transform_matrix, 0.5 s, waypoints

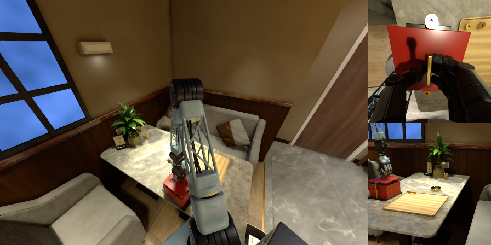R 497 -165 195, 2 -5 -100, 28 -96 5, 8, tips 0 -18 175, 30 14 178, 0 14 178, -30 13 178. Base. Camera 11 149 1089, 67 -50 -55, -60 -80 0
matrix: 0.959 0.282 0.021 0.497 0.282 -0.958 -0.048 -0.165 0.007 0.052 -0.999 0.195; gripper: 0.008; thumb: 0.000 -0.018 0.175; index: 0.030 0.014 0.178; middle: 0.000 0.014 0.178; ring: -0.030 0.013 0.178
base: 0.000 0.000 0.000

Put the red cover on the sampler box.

matrix: 0.959 0.282 0.021 0.498 0.283 -0.958 -0.050 -0.164 0.006 0.054 -0.999 0.193; gripper: 0.000; thumb: 0.000 0.000 0.167; index: 0.030 0.004 0.174; middle: 0.000 0.004 0.174; ring: -0.030 0.003 0.173
